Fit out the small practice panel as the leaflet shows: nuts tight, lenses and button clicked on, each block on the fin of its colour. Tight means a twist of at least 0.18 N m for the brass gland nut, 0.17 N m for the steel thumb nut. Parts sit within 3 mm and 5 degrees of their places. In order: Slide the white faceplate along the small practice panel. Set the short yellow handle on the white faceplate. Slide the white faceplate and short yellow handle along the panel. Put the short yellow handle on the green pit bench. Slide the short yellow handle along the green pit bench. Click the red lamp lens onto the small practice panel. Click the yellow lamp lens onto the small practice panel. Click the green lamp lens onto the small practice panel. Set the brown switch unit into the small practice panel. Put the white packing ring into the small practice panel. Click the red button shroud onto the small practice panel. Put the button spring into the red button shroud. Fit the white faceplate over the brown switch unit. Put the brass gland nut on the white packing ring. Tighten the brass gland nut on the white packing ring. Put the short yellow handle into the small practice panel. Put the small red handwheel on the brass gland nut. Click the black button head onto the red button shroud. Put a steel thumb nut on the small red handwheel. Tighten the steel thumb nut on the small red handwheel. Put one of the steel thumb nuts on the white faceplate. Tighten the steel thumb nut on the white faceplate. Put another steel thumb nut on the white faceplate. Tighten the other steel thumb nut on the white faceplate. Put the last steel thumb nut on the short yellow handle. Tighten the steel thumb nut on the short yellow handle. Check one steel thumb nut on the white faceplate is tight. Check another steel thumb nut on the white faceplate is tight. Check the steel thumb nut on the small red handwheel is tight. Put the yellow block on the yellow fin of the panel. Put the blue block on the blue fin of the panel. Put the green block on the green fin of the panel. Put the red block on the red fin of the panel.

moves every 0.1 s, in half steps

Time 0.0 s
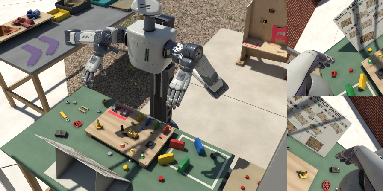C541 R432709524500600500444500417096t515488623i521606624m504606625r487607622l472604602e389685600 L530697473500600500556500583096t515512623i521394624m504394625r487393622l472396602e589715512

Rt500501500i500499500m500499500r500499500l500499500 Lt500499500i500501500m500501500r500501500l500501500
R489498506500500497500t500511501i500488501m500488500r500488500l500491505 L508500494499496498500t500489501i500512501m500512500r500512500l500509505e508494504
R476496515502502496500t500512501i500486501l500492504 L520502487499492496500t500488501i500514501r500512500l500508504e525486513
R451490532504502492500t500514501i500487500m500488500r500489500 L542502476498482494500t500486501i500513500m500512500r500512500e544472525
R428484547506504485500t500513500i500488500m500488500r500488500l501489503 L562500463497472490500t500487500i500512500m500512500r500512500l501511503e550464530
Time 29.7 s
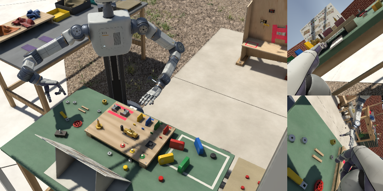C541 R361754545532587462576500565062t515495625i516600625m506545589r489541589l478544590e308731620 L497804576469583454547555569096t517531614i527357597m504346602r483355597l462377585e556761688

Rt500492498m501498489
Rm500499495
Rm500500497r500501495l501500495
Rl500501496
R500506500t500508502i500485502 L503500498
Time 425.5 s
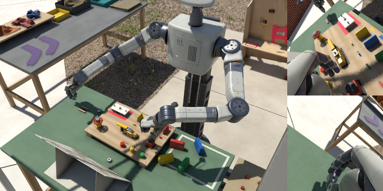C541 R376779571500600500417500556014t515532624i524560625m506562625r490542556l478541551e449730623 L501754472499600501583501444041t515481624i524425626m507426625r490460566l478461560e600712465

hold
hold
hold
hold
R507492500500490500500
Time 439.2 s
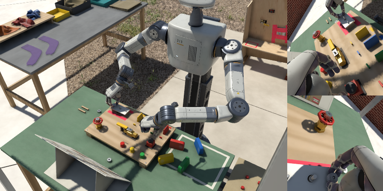C541 R447771545499600499410499457013t515532624i524560625m506561626r490543556l478542551e459734640 L501754472499600501583501444041t515481624i524425626m507426625r490460566l478461560e600712465

R501500502503520500500
R501500502
hold
Rt500511497i499494498m500491497
Rt500505499i500498499m500496499
R501498502t500499500i500501500m500501500
Rt500497500i500503500m500503500
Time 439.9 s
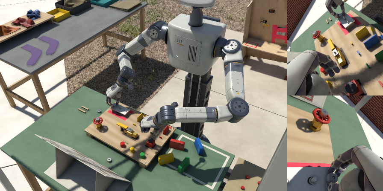C541 R447771545499600500408499460015t515532624i524561626m506563626r490543556l478542551e460737637 L501754472499600501583501444041t515481624i524425626m507426625r490460566l478461560e600712465

R498498501500496500500t500495500i499504500m500504499
R498498501500466500500
R498498501500424500500t500499500i500502500
R500500503500396500500t500499500i500502500m500501500r500499502l501498502e444368572
R500498503499388498500i500502500r500498506l500499503
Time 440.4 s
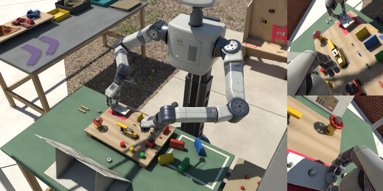C541 R447771545499600501433500426024t515528624i524565626m506567625r490542557l478541551e454723646 L501754472499600501583501444041t515481624i524425626m507426625r490460566l478461560e600712465

R500498500499398498500r500500505l501498506
R500498497499414498500r500499503l500499505e460398503
R499500498499422498500r500500502l500499504
R496498501499426498500r500500502e476446488
R496498501499428498500r500500502l500500502
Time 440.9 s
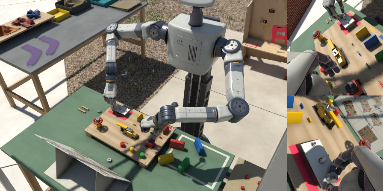C541 R447771545499600501502501400025t515527624i524567626m506567625r490541563l478539558e445700648 L501755472499600501583501444041t515481624i524425626m507426625r490460566l478461560e600712465

R496498498499428498500r500500502l501500501
R499500498499420498500r500500502
R500500497499408498500r500500502
R500498497499398498500r500499501
R500500497500392500500
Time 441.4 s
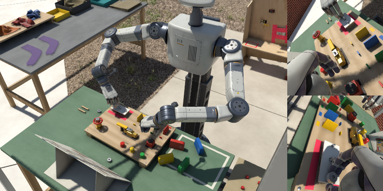C541 R446771545500600500568500426025t515527624i524567626m506567625r490541566l479539559e443709639 L501754472499600500583501444041t515481624i524425626m507426625r490460566l478461560e600712465

R499500498500388500500
R499502498503388500500
R500502497503386500500
R500504497501388502500
R499502498501410502500e492500423
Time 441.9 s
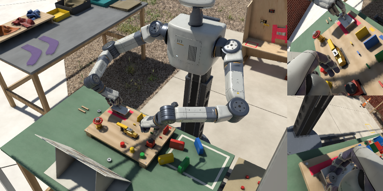C541 R446771544501600499599499513025t515527624i524567626m506567625r490540566l479539559e441719615 L501754472499600501583501444041t515481624i524425626m507426625r490460566l478461560e600712465

R497502500504452502500
hold
R501502502501498502500
hold
R500500500
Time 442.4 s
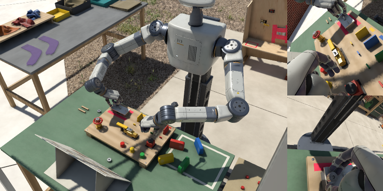C541 R446771544500600500594500534025t515527624i524567626m506567625r490540566l479539559e440718610 L501754472499600501583501444041t515481624i524425626m507426625r490460566l478461560e600712465

Rt500504500i500494500m500495500
hold
Rt500504500i500494500m500495500
Rt500504500i500499499m500499499
hold
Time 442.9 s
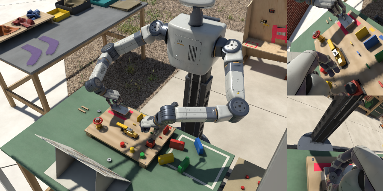C541 R446771544500600500594500534017t515531624i524563626m506563625r490540566l479539559e440718610 L501754472499600501583501444041t515481624i524425626m507426625r490460566l478461560e600712465

Rt500501499i500496499m500498499
Rt501507498i499493499m500494499r500500499l500500499
Rt501512496i498490498m500491497r500500497l500500497
R500500500500508500500t501514496i498490497
R498502501500542500500m500492497r500500497l501500497
R498502501500582500500r500500497l501501498
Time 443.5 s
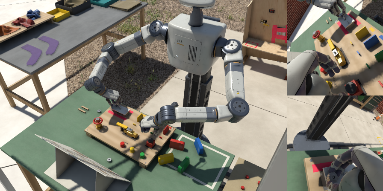C541 R446771544500600500599500517013t514533624i524560625m506561625r490540562l479539556e441718612 L501754472499600501583501444041t515481624i524425626m507426625r490460566l478461560e600712465

R498500501499606498500l501501498
R498500501499612498500r500500497l500500498e505468599
R498502501500612500500
R498502501498612501500t503514496r500501497l500500498
R500502503498606501500
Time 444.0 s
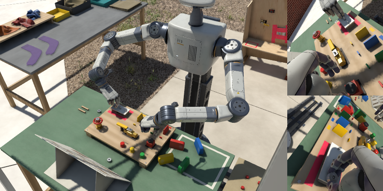C541 R446771545500600500571501430013t514533624i524560625m506561625r490540558l479540553e442711635 L501754472499600501583501444041t515481624i524425626m507426625r490460566l478461560e600712465

R500502503498602501500
R500502503500594500500r499501499l500501499
R500502503497584500500
R501504502497578500500
R504504502500576500500t503514495r500501499l500501499e513508520
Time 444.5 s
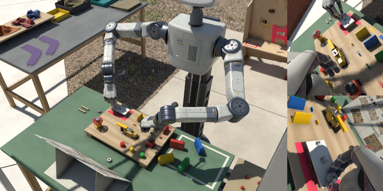C541 R446771545500600500505500400013t514533624i524560625m506561625r490541557l478541552e443698647 L501754472499600501583501444041t515481624i524425626m507426625r490460566l478461560e600712465

R503502500500576500500e525548519
R503502500500582500500e534578515
R501502502500592500500
R501502502501604502500
R500502500501612502500
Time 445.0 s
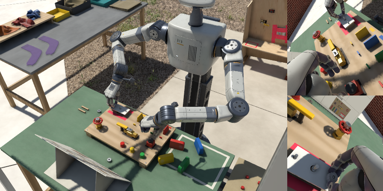C541 R447771545500600500434500425013t515533624i524561626m506561625r490542556l478542551e451717648 L501754472499600501583501444041t515481624i524425626m507426625r490460566l478461560e600712465

R502502499501608502500
R502502499500576500500
R503502500501536502500
hold
hold
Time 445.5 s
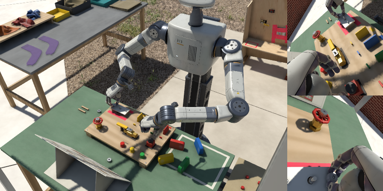C541 R447771545499600500408499460013t515533624i524560625m506561625r490542556l478542551e459736637 L501754472499600501583501444041t515481624i524425626m507426625r490460566l478461560e600712465

R500500500t503511497i498493498m500494498r500501500
Rt501504499i499497499m500498499
R500498500t500499500i500501500m500501500r500499500
R500498500500492500500t500497500i500503500m500503500r500499500
R500498500500458500500t500496500i500504500m500504500
R498500501502418499500
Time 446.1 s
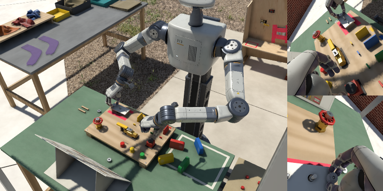C541 R447771545499600500417499444021t515529624i524564626m506565625r490542556l478542551e458733640 L501755472499600501583501444041t515481624i524425626m507426625r490460566l478461560e600712465

R500498503500394500500t500499500m500502500
R500498503499390498500t500499500i500502500m500502500r500500503l500499504
R498498501499402498500r500499503l500499503
R496498498499416498500r500499507l501497503e459398499
R496498498499424498500l501498503
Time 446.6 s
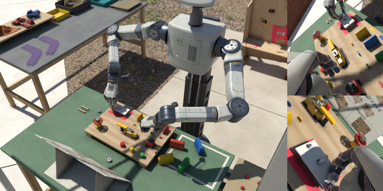C541 R447771545499600501486501401024t515528624i524567626m506567626r490540562l478539554e446705649 L501754472499600501583501444041t515481624i524425626m507426625r490460566l478461560e600712465

R496498501499426498500l501499503e478452487
R497498502499428498500r500500502
R496498501499426498500t500499501r500500502l500500502
R499500498499418498500
R500500497499406498500l500500502
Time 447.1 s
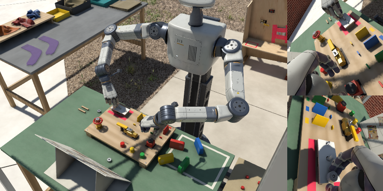C541 R446771545500600500549500413025t514527625i524567626m506567626r490541565l479539558e443703644 L501754472499600500583501444041t515481624i524425626m507426625r490460566l478461560e600712465

R500498497499398498500r500500501
R499498498500390500500
R499500498500386500500
R499500498501386502500
R500502497503388500500
